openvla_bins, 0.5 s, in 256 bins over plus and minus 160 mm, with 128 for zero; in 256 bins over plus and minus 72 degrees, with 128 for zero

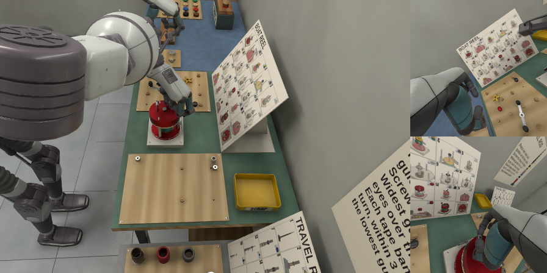R -93 -80 850, -8 62 78, 72 58 -38, 0, tips 24 43 132, 29 73 134, 9 54 86. L -147 -377 975, -8 62 78, -99 0 -11, 13, tips 24 -35 134, 26 -81 135, 9 -54 93. Base. Camera 728, 8 -62 -78

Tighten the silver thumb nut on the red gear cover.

126 127 129 123 167 176 0 126 114 135 126 140 134 128 128 128 128 128 128 128 128 128 29 128 128 128 128 128 128 128 128 128 128 128 128
